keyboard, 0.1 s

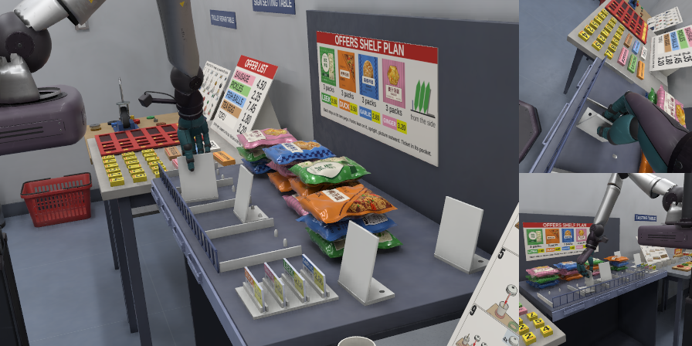R -208 437 1518, 5 97 -23, -17 23 96, 2, tips 15 37 125, 21 54 126, 4 55 126, -13 55 121, -28 54 109. Base. Camera 527, -3 30 95, 100 8 0

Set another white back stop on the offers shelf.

> x2 thumb 1 7 -3 index -1 -3 -1 middle 0 -2 -1
